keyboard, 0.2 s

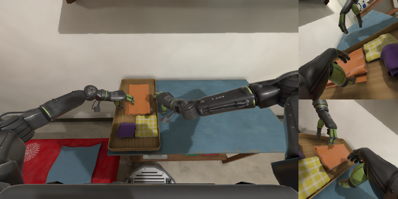R 52 520 368, -19 94 28, -53 -34 77, 71, tips 15 3 124, 21 90 125, 4 90 125, -13 90 122, -27 91 109. L -142 574 408, 32 94 8, -90 33 -27, 56, tips 15 -13 124, 24 -86 126, 6 -83 125, -10 -40 66, -21 -39 59. Base. Head 0 51. Camera 1411, 0 78 62, 100 0 0

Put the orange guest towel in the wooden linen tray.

R> x1 L> d1 r1 s4 e7 l1 x4 index 0 2 0 middle 0 2 0
